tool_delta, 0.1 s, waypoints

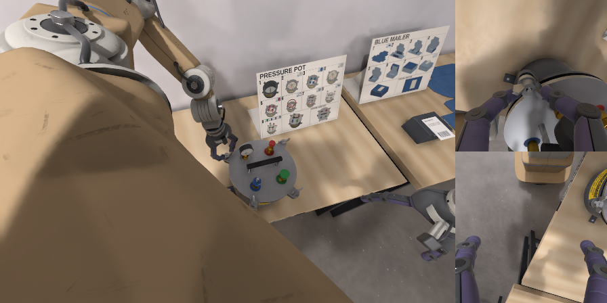R 369 456 75, 0 100 0, -57 0 82, 126, tips 0 -74 146, 0 74 147. L -4 620 350, 22 97 -2, 76 -16 63, 23, tips 0 20 147, 0 -20 147. Base. Head 55 60. Camera 795, 0 87 50, 100 0 0

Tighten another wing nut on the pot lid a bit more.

R500500500500500500500 L500500501499500509486t500499499i500503499 B499500500 E499500
